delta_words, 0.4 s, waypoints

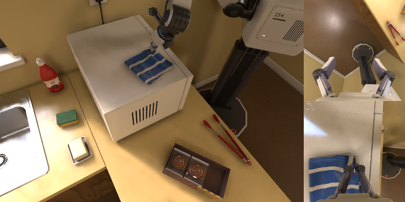R 26 533 624, -31 86 40, 79 0 61, 2. L 767 444 275, 0 100 0, -96 0 27, 96. Camera 844, 3 84 55, 100 -4 0

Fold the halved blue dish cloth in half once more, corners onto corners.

R right 0 open 1 L right 0 tipaway 0
